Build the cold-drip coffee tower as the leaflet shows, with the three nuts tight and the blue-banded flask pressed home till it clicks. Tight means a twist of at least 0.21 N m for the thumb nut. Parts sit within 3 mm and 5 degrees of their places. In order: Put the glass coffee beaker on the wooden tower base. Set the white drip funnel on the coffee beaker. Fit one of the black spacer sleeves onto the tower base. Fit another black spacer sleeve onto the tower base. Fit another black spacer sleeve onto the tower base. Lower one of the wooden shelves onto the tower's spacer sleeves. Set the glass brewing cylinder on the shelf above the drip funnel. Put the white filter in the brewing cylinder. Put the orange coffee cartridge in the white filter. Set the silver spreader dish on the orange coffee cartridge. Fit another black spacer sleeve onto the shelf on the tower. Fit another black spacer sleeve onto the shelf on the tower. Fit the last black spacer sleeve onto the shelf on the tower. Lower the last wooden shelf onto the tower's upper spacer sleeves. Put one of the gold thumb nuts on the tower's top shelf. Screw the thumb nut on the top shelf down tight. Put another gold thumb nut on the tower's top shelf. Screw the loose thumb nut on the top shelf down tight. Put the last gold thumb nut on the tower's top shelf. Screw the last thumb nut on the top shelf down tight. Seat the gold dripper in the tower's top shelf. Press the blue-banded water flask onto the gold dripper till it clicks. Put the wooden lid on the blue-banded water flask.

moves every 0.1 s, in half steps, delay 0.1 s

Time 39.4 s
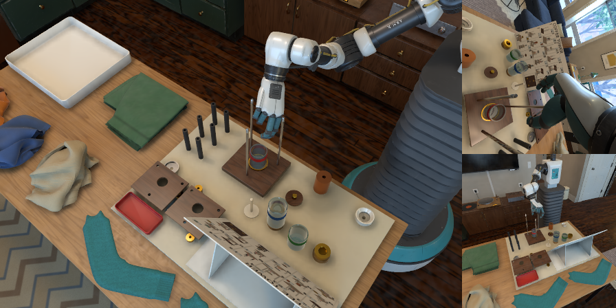C556 R518728428469595499509502400068t515506624i524588626m506588626r490540566l478539560e584719493

R557546429504462500500
R563546434504462500500t500498500m500501500
R569546441504462501500
R574548445502464501500i499501500m500502500
R579550451502464501500t500499500
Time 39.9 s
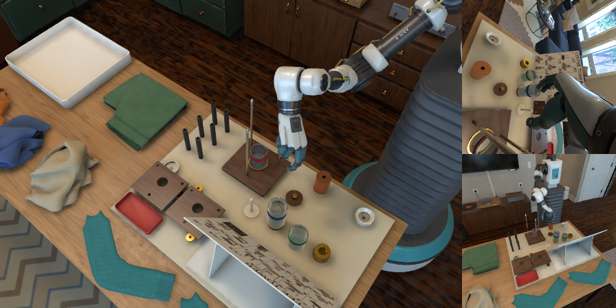C556 R533742410471595493543506410071t515504624i524590626m506590626r490540566l478539560e592725477

R581550456502462501500t500498500i500502500m500502500
R582554463500462500500
R582554469501462498500
R585556472501462498500
R587556473498462499500
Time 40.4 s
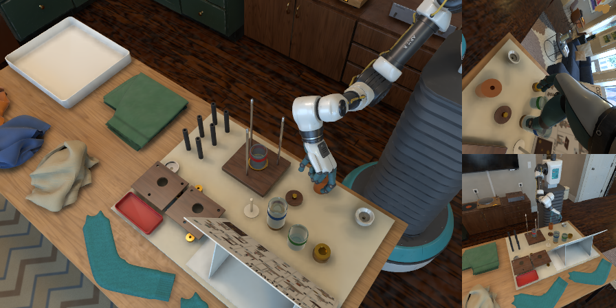C556 R555757399475596484571507430075t515502625i524592626m506592626r490540566l478539560e603733469

R589556474496462499500
R590554476497462497500
R589556478497464497500
R585556479497464497500
R586552475497462497500
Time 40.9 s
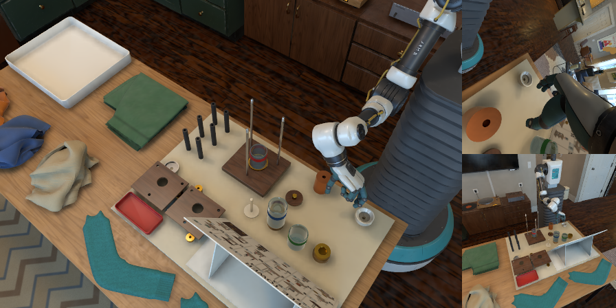C556 R578772392484595474590504458075t515502625i524592626m506592626r490540566l478539560e618739464

R583546474497464497500
R573536476495470496500
R558526483497476497500
R531512492
R510500497498496499500
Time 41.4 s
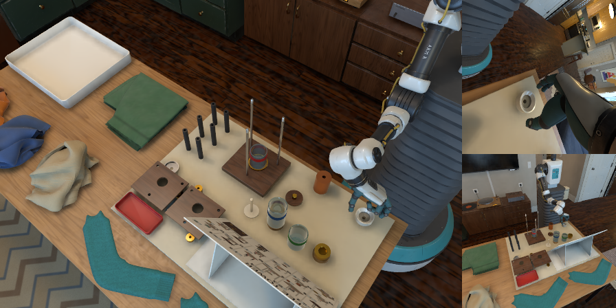C556 R597783386495595468599500484075t515502625i524592626m506592626r490540566l478539560e629740457

hold
R501496503
hold
hold
hold
hold
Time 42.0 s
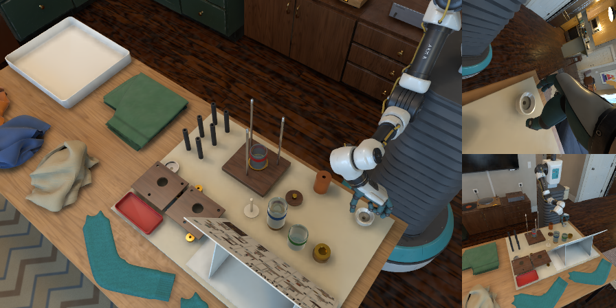C556 R597783386495595468599500485075t515502625i524592626m506592626r490540566l478539560e629740457

R502498501
R502500501
hold
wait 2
R504514501
R506530502
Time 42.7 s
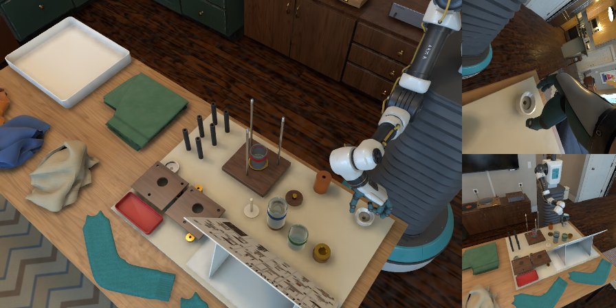C556 R597784386495595468599500485075t515502625i524592626m506592626r490540566l478539560e629740457

R506536502
R504532501
R502520501
hold
hold
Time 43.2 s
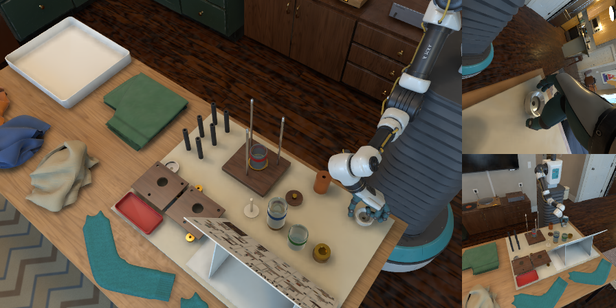C556 R597792387496595468599499485075t515502625i524592626m506592626r490540566l478539560e629741458

Rt500504500i500496500m500495500
hold
Rt500504500
R503498499t500504500i500496500m500495500
Rt500504500i500496500m500495500
Rt500504500i500496500m500495500
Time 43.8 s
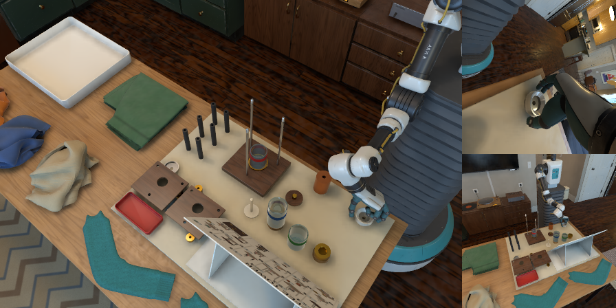C556 R597792386495595468599500485066t515506625i524587626m506586626r490540566l478539560e629741458

Rt500504500i500496500m500495500
Rt500504500i500496500m500494500
Rt500504500i500495500m500494500
Rt500499500i500495500m500498500
Ri500495500m500500499
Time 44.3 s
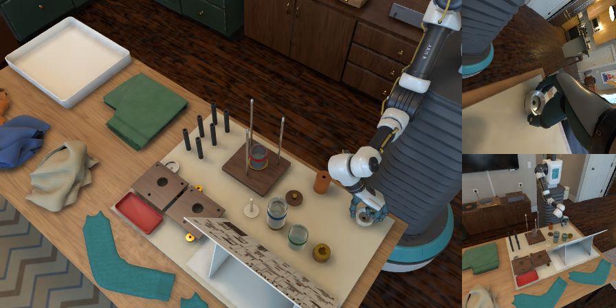C556 R597792386495595468599500485054t515511625i524580626m506579626r490540566l478539560e629741458

Rt500501500i500499500m500498499
Rt500509500i499498500m500495499r500500499l500500499
Rt501517498i499495499m500492498r500500497l501500497
Rt501520498i499492499m500491498
Rr500500497
Rt501519498i499491499m500489498r500500497l501500498
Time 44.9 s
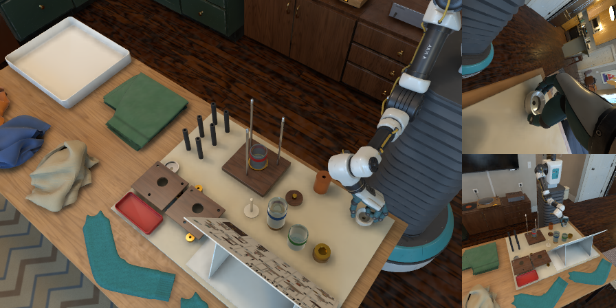C556 R597792386495595468599500485051t516512624i524578626m506577625r490540563l479539557e629741458

R502492501l500500498
R496474505501502503500r500500497l500500498
R486456510503508503500t500519497r500500497l500500498
R463446518505516504500
R443444526507524505500r500501497l500501498
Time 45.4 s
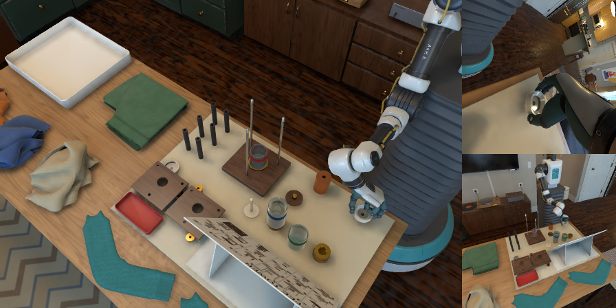C556 R594786388493595469598501481051t515512625i524577626m507577626r491540559l479539554e629741459

R427440530508532507500
R422438530508536507500
R422434530506536507500r499501499l500501499
R425432529502536505500
R424430531500536504500
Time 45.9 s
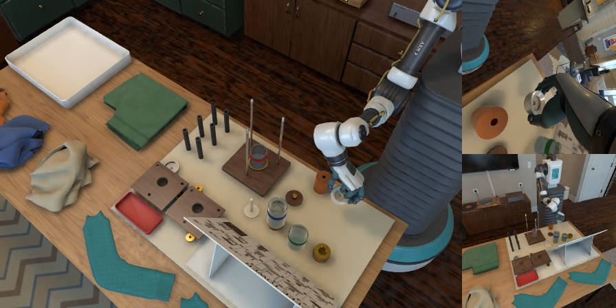C556 R574771396480596479588509453050t515512624i524577626m507577626r490541557l478541552e619740464

R426430532501534503500r500502499l500501499
R422428530499536502500
R420428532497536501500
R422432532496536499500
R423432533494536498500
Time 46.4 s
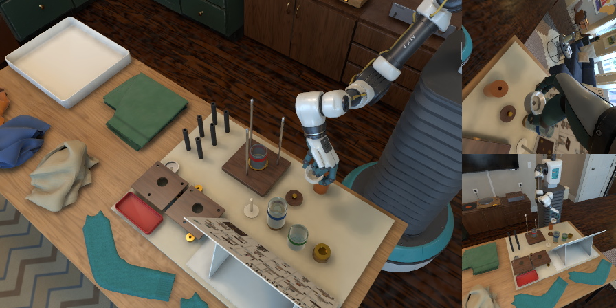C556 R552753405473595487567509427050t515512624i524577626m507577626r490543556l478542551e604734472

R426432536494534498500
R429432542492534499500
R428432548492536499500
R432436551494536498500
R432436560494536498500
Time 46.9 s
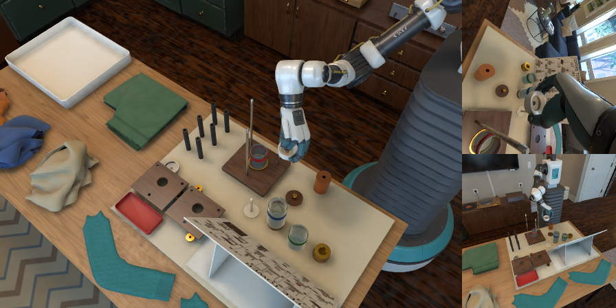C556 R532736416472595490540503409050t515512624i524577626m507577626r490543556l478542551e590725482

R437440564494536500500
R445440571497536503500
R456444571499534504500
R469462559500528504500
R483486540501520503500
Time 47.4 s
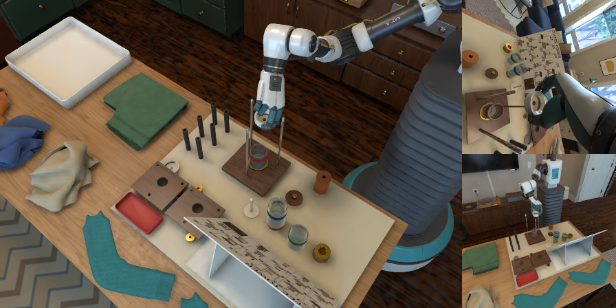C556 R516722434469595497509499400050t515512624i524577626m507577626r490543556l478542551e582716497

R494522521501512503500
R500554506
R504578500
R506590500
R506594502
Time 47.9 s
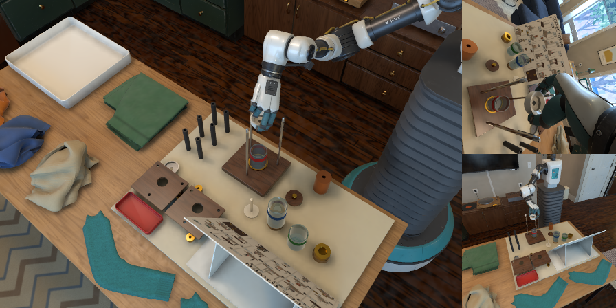C556 R514734438468595499502500400050t515512624i524577626m507577626r490543556l478542551e584719505

R506594502
R504596500
R503594497
R503574499
R503554499
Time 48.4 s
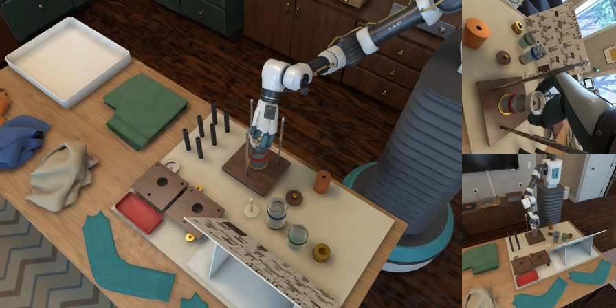C556 R515760438468595500502500400050t515512624i524577626m507577626r490543556l478542551e591728506

R503528499
hold
hold
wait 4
R504494500
Rt501519498i500492499m499489497
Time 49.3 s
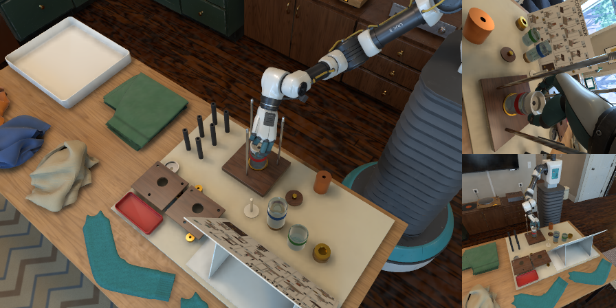C556 R515766438467595499502500400050t515512624i524577626m507577626r490543556l478542551e593731505

hold
hold
R502498501
R500500500498500499500
R501502498
R503506499
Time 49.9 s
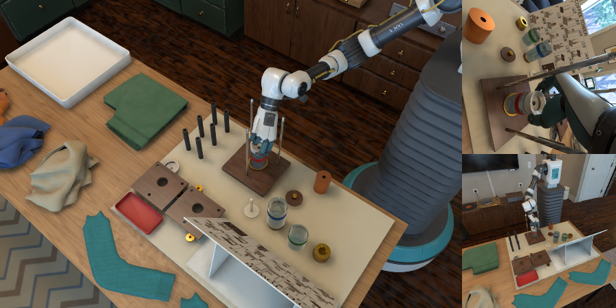C556 R515766438468595499502500400050t515512625i524577626m506577626r490543556l478542551e593731505

R504508500
R504508501
R504508501
R504508501
R502506501
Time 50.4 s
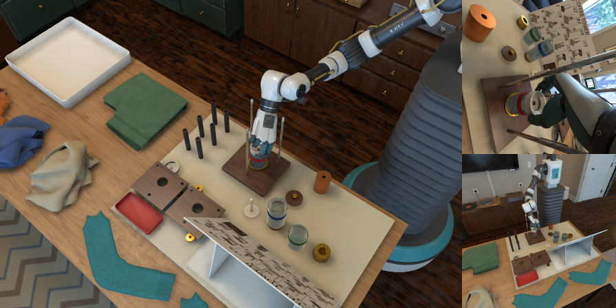C556 R514769438468595499502499400050t515512625i524577626m506577626r490543556l478542551e594731505

R503500499499500502500
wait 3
Rt501510499i499496499m500494498
Rt500501500i500500501m500499500
Rt500498500i500502500m500502500
Rt500496500i500504500m500504500
Rt500493500i500510499m500511500r500499502l500499501
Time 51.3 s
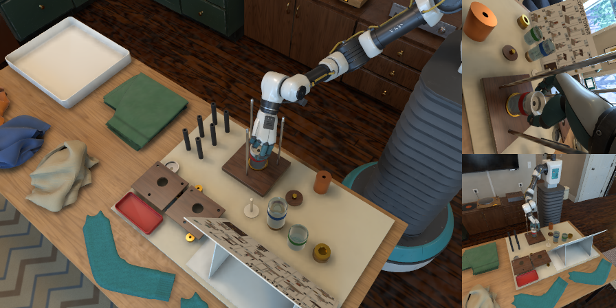C556 R515770437467594498502499400054t515509625i524579626m506578626r490543556l478542551e594732505

Rr500496504l501498505
Rt500498500i500506500m500506500r500499505l500499503
Rt500501500i500501500r500499503l501498506
R502480501t500502500r500501504
R502452501
